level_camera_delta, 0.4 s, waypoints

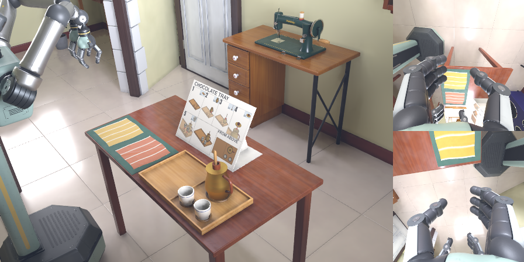R -606 782 1969, 1 100 0, -83 1 -55, 45, tips 0 -32 145, 23 31 147, 0 31 147, -23 31 147. L -684 789 2100, 1 100 -2, 82 1 57, 45, tips 0 32 145, 23 -31 147, 0 -31 146, -23 -31 146. Base. Camera 1883, -4 53 84, 100 8 0

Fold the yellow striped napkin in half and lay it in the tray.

R500500499500500500501t500500500i500500500m500500500r500500500 L500499499500499500499t500500500i500500500m500500500r500500500 B500480526
